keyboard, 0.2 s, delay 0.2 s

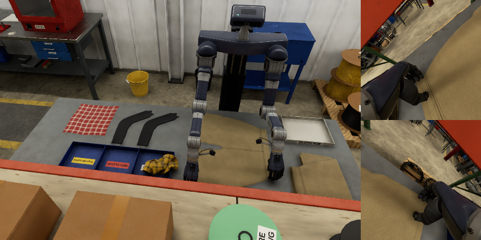R 56 1167 695, 0 100 0, -13 0 -99, 38, tips 15 20 124, 21 73 126, 4 73 125, -12 74 122, -28 75 109. L 488 1166 748, 0 100 -1, 13 0 99, 39, tips 15 -19 124, 21 -73 125, 4 -73 125, -12 -74 122, -28 -75 109. Base. Camera 1183, -1 70 71, 100 2 0

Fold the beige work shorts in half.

R> d1 w1 x38 thumb 2 18 -9 index -1 -11 -4 middle 0 -7 -2 ring 0 -3 0 little 0 -2 0 L> w2 x39 thumb 2 -16 -8 index -1 11 -3 middle 0 7 -1 ring 0 3 0 little 0 3 0
